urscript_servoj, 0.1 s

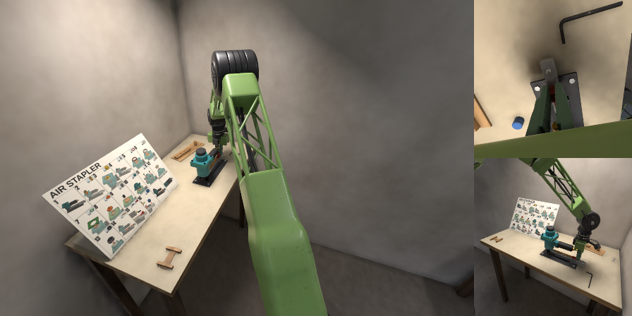R joints 8 49 85 0 46 -145, 968 -133 37, 0 0 -100, -68 -73 0, 10. Torso joints 588. Base. Head -23 35. Camera 21 160 707, 75 -32 -57, -39 -92 0
servoj([0.1445, 0.8589, 1.4786, -0.0026, 0.7990, -2.5336])
rq_move(231)
set_torso([0.588])
set_base([0.000, 0.000, 0.0000])
set_head([-0.4026, 0.6117])

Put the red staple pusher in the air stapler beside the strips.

rq_move(255)
